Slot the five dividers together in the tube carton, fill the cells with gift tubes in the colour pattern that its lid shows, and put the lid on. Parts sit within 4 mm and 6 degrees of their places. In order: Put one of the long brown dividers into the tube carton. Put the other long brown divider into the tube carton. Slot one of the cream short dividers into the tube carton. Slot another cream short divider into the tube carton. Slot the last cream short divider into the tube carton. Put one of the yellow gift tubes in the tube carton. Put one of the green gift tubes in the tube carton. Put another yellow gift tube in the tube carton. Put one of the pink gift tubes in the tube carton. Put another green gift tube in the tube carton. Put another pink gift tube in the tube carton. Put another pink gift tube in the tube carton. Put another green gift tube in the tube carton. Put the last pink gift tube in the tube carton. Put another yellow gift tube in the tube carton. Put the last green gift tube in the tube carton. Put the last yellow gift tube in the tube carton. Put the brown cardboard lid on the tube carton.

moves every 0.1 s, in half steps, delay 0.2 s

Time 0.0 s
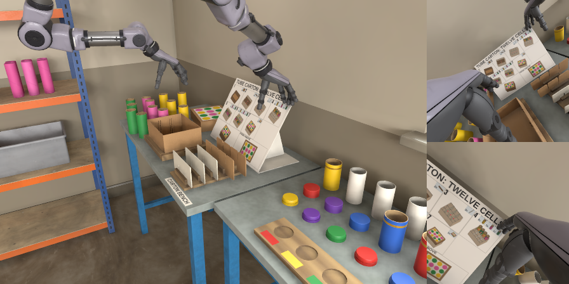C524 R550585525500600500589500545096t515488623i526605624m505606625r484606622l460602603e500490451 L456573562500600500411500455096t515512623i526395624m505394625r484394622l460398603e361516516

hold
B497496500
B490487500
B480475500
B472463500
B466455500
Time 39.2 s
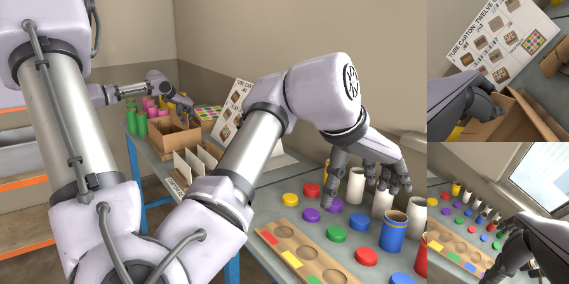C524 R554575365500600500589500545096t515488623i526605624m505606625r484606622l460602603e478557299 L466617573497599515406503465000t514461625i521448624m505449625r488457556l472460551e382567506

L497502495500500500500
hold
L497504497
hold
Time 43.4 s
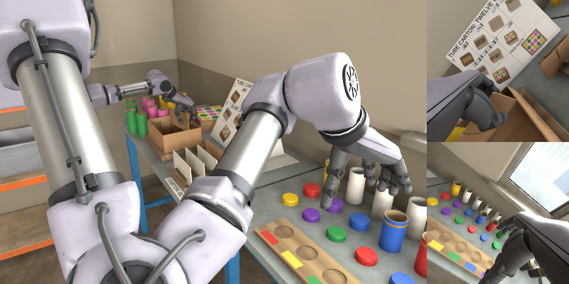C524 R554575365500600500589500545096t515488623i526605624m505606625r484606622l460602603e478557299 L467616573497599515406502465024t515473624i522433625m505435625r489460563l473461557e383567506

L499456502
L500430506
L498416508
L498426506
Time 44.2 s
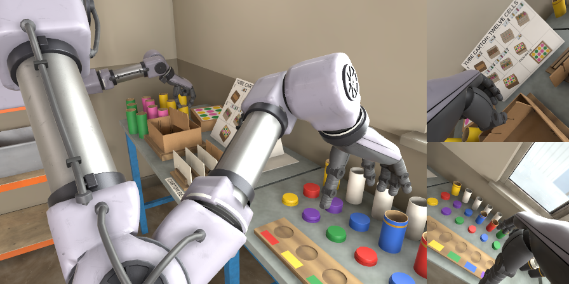C524 R554575365500600500589500545096t515488623i526605624m505606625r484606622l460602603e478557299 L466597574497599515406502465023t515473624i522434625m505434625r489460566l473462559e378558514

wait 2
Rr501492501l500499501
Rr503462496l504480506
Rr505438470l511449498
Rr504447450l512439470
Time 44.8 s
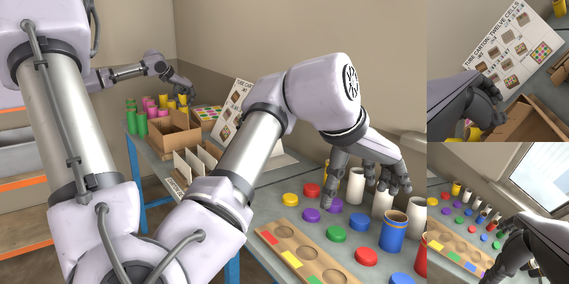C524 R554575365500600500589500545096t515488623i526605624m505606625r484605622l460602603e478557299 L466597575497599515406502465023t515473624i522434625m505434625r489460566l473462559e377558515

Rr501473454l508459452
Rr500495473l502486462
hold
Rr500500496l500500495
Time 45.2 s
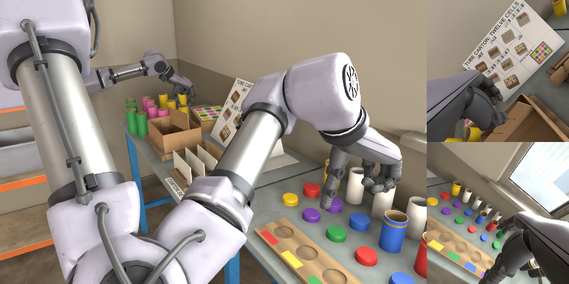C524 R554575365500600500589500545096t515488623i526605624m505606625r489540577l473537578e478557299 L466597575497599515406502465023t515473624i522434625m505434625r489460566l473462559e377558515

Rr500500498l500501497 B499502501
B498510504
B495521508
B491532512
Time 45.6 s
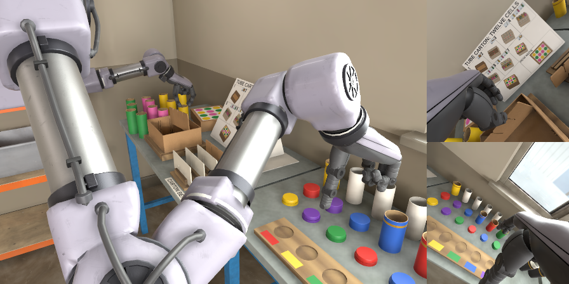C524 R554575365500600500589500545096t515488623i526605624m505606625r489540567l473537560e478557299 L466597575497599515406502465023t515473624i522434625m505434625r489460566l473462559e377558515

B488542517
B486551520
B484558523
B482564525
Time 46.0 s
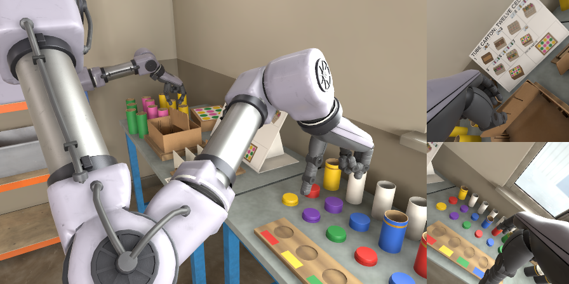C524 R547575378500600500588500548096t515488623i526605624m505606625r489540566l473538560e473557310 L452597585496599515407502462023t515473624i522434625m505434625r489460566l473462559e366558522

B480568527
B480567526
B481567526
B482565526
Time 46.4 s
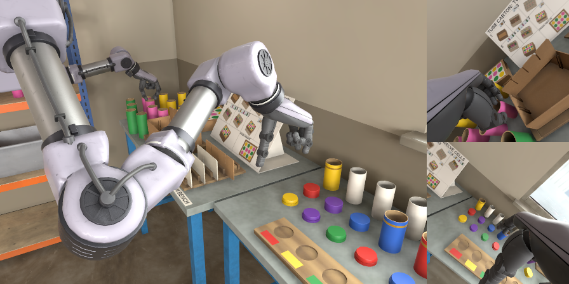C524 R529575407500600500584500554096t515488623i526605624m505606625r489540566l473538560e461557334 L421597607495599515410502456023t515473624i522434625m505434625r489460566l473462559e339558538

B482562525
B484555522
B487546518
B490538515
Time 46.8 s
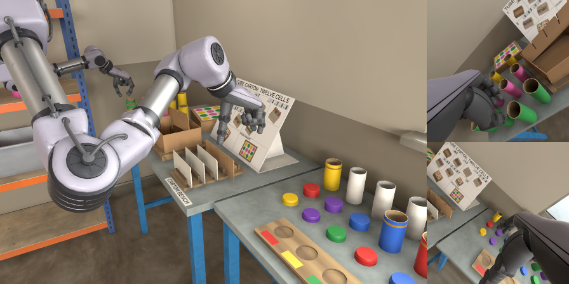C524 R509575436500600500580500560096t515488623i526605624m505606625r489540566l473538560e447557358 L386597627494599515414502449023t515473624i522434625m505434625r489460566l473462559e310557552

B492528511
B495517507
hold
hold
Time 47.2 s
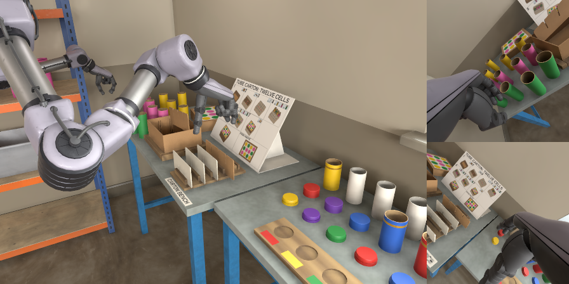C524 R496575453500600500577500564096t515488623i526605624m505606625r489540566l473538560e437557372 L364597638493599514416502446023t515473624i522434625m505434625r489460566l473462559e291557560

hold
hold
hold
hold
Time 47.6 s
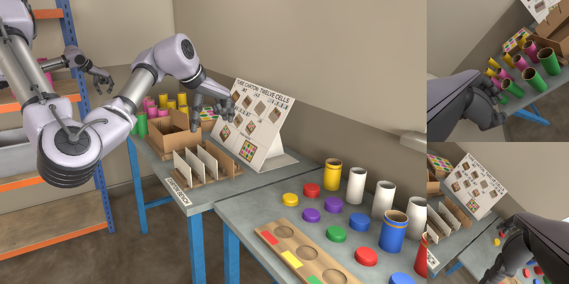C524 R495575454500600500577500564096t515488623i526605624m505606625r489540566l473538560e436557373 L363597639493599514416502445023t515473624i522434625m505434625r489460566l473462559e290558561

hold
R510502507499492504500t500502501i500498501m500498500 L522498490
R522506517500484506500t500506501i499495501m500494500 L546498478
R532520532503472509500t500509501i499491501m500491500 L577498466
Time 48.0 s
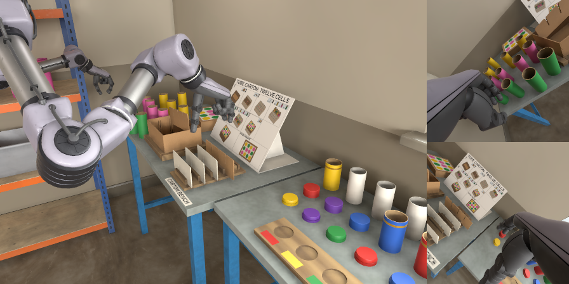C524 R495575454500600500577500564096t515488623i526605624m505606625r489540566l473538560e436557373 L362597639493599514416502445023t515473624i522434625m505434625r489460566l473462559e290558561

R530540548505464512500t500510501i499490500m500489500 L592498458
R515556569509458513500t500510500i499490500m500489500 L600498452495504496500
R504560585514458510500t500510500i499490500m500489500 L601498455490506493500
R491562593517458507500t500511500i499490500m500489500 L603500455488506490500
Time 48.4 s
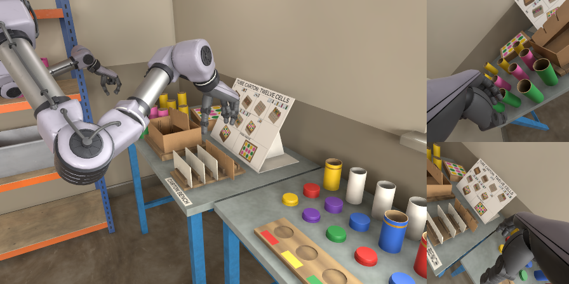C524 R500580460493600501564504577085t515497624i525596626m505597625r489540566l473538560e439562384 L376597632494599514416502445023t515473624i522434625m505434625r489460566l473462559e304567556

R482560597518460503500t500511500i499490500m500489500 L603500453490506491500
R475554599520460502500t500512500i499489500m500489500 L605500449490506493500
R469548599520464502500t500511500i499489500m500489500 L601500453491506495500
R464544600521466500500t500510500i499489500m500489500 L604500451492506493500
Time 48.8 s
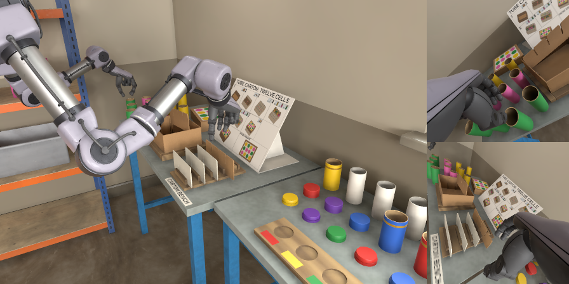C524 R498592479486599508538498592058t515510625i524583626m505583625r489540566l473538560e436572406 L397597623500600507414504448023t515473624i522434625m505434625r489460566l473462559e325573550

R459542603521468498500t500509500i499494500m500490500 L604502451492504493500
R456538600522470496500t500508500i499494500m500495500 L601502453490504493500
R452532599524470497500t500503500i500496500m500496500 L601504453490506493500
R447530601524472497500t500499500i500498500m500499500 L603506453490506491500
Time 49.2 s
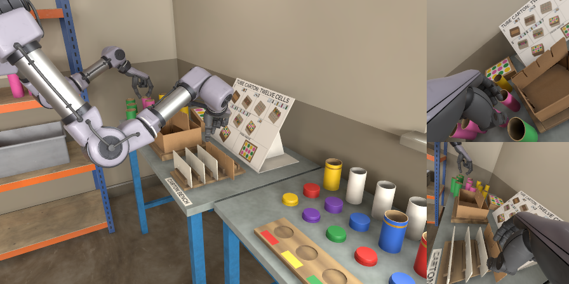C524 R491601500482597518514484598033t515522625i523570626m505569625r489540566l473538560e432576425 L418597613504600501413504451023t515473624i522434625m505434625r489460566l473462559e346573543

R445528601524472495500t500506499i500495499m500495499r500500499l500500499 L604510451492506491500
R442524598523474494500t500501500i500499500m500499500r500501500l500499500 L597514454495504494500
R441520595523476494500t500504499i500498499m500498499 L588518457
R436518596524476495500t500499500i500501500m500502500r500500501 L566524467
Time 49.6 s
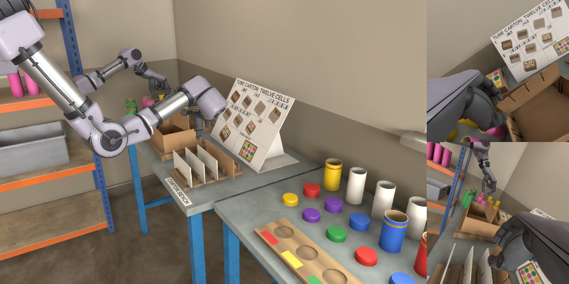C524 R480608521480593530493468595025t515526624i522566626m505566625r489540566l473538559e427576440 L440598603509599493411505455023t515473624i522434625m505434625r489460566l473462559e361569537

R433518595524476495500i500501500 L542526479
R429516594525476493500l500501500 L517518491
R428516587525478493500 L507506498
R440516570520484495500
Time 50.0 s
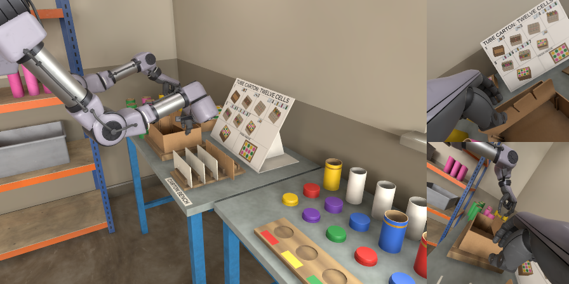C524 R468612541477588541476454585022t515528624i522565625m505565625r489540566l473537560e423573453 L454602596510599493411506455023t515473624i522434625m505434625r489460566l473462559e371564533

R457516548514488496500
R479510523507494498500
R493504508
hold
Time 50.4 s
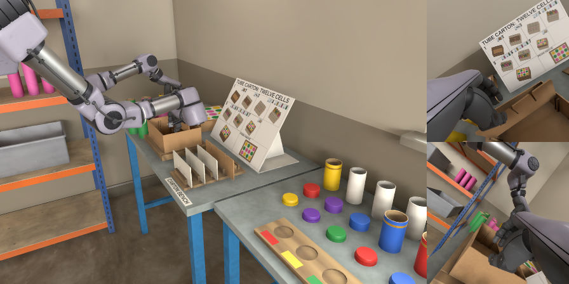C524 R455615556474582550464443574023t515528624i522566625m505566625r489540566l473538560e422569462 L455603596510599493411506455023t515473624i522434625m505434625r489460566l473462559e371564533

hold
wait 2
R502500499
hold
hold
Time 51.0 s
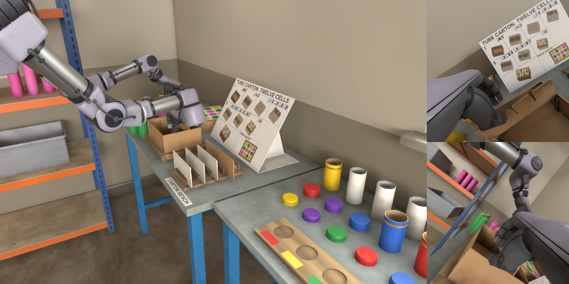C524 R454615557474582551463443573023t515528624i522566625m505566625r489540566l473538560e422568463 L455603596510599493411506455023t515473624i522434625m505434625r489460566l473462559e371564533

hold
R491512495 L498512499
R484524491 L498522501
R486536492 L498534501498500499500
R494536498t500501500i500499500m500499500 L500534500t500499500m500501500
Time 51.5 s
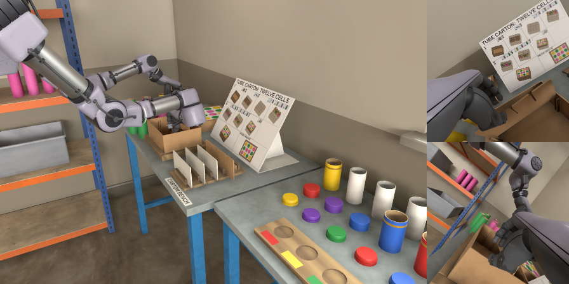C524 R454616557474582551463443573023t515528624i522566625m505566625r489540566l473538560e422568463 L455604596510599493411506455023t515473624i522434625m505434625r489460566l473462559e371564533

R502532501t500504500i500496500m500496500 L502530501t500495500i500504500m500504500
R502524501i500495500m500492500 L501524498t500492500i499507500
R500516500t500504500i500495500m500496500 L498516499t500496500m500504500
Rt500503500i500495500m500496500 Lt500496500m500504500
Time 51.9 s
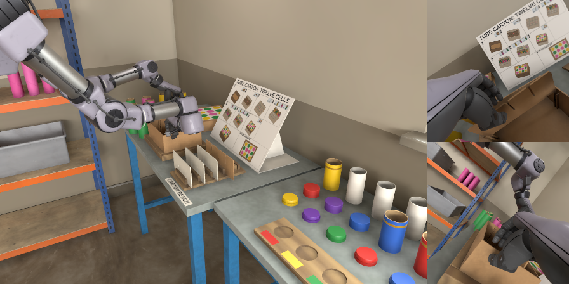C524 R452623556474582551463443573021t515529624i522565625m505565625r489540566l473538560e423568463 L455610596511599492411506455021t515471624i522435625m505435625r489460566l473462559e371565533

R500500500t500503500i500495500m500497500 Lt500496500i500504500m500504500
Rt500503500i500495500m500496500 Li500504500m500504500
Rt500504500i500495500m500495500 Lt500496500i500504500m500504500
Rt500504500i500495500m500495500 Lt500496500i500504500m500504500
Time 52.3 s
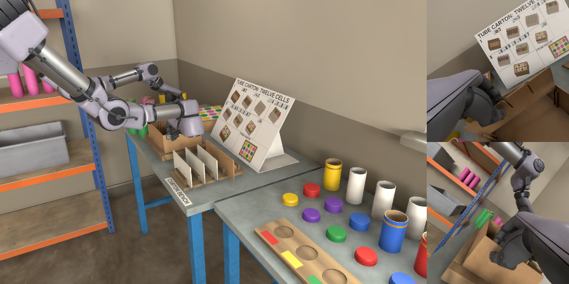C524 R452625556474582551463443573010t515533624i521558625m505558625r489540566l473538560e424567463 L454612596511599492411506455009t515465624i521441625m505441625r489460566l473462559e370565533

Rt500504500i500499500m500495500 Lt500496500i500504500m500505500
Rt500503499i500497499m500499499 Lt500501500i500504500m500505500
Rt501510496i499493497m500496497r500500498l500500498 Lt500496498i500502499m500501499
R500500500t502517493i499489496m500493495r500500497 Lt501488496i500505498m500503498r500500498l500500499
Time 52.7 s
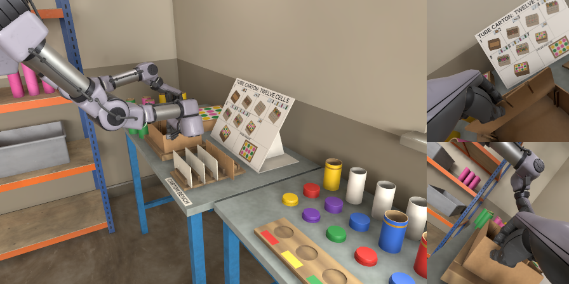C524 R452625556474582551463443573004t515536625i521555626m505554626r489540566l473538560e424567463 L454612596511599492411506455001t515462625i521446625m505446625r489460566l473462559e370565533

Rt502519492m500491495r500500497l500500497 Lt502480492i499507496m500506496r500500497l500500497
Ri499489496r500500497 Lt503479492i499509496m500507496r500500497
Rt502517494r500500497l500500498 Li499510496m500508496r500500497
Rr500500497l500500498 Lt503482493r500500497l500500498
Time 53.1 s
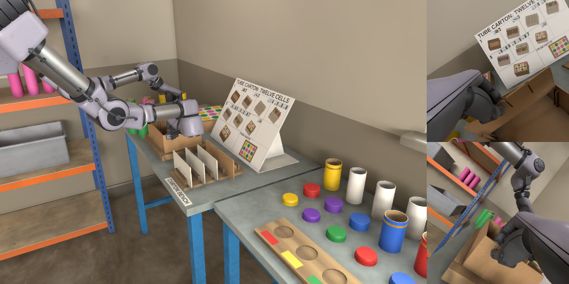C524 R452625556474582551463443573000t515538623i521554625m505554625r489540564l473538557e424567463 L454612596511599492411506455000t515460624i521446625m505447625r489460564l473462558e370565533

Rr500500497l500500498 Lr500500497l500500498
R500498500 Lr500500497l500500498
Rr500501497l500501498 Lr500499497l500499498
hold
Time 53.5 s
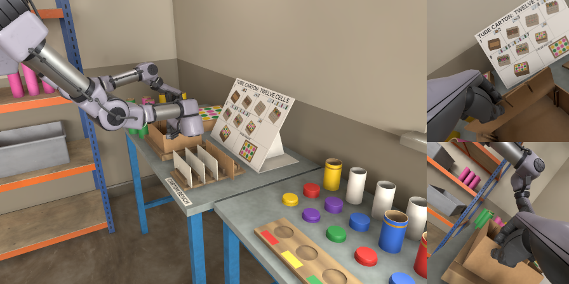C524 R452625556474582551463443574000t515539624i521554626m505554625r489540560l473538555e424567463 L454612596511599492411506455000t515459624i521446625m505447625r489460560l473462555e370565533

Lr500499498l500499498
Rr500501499l500501498
R499500502
R497502503 L501498498502500501500r500498499l500499499
R496504505r500501499l500501499 L501496498504500501500
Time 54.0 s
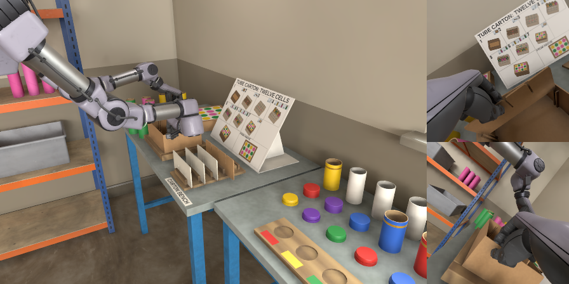C524 R452625556474582551463443574000t515538624i521554625m505554625r488541557l473539552e424567463 L454612596511599492411506455000t515459624i521446625m505447625r488459557l473461552e370565533

L501492496505500504500
L502488494505500504500
L502482494508502502500
L502480494508502502500
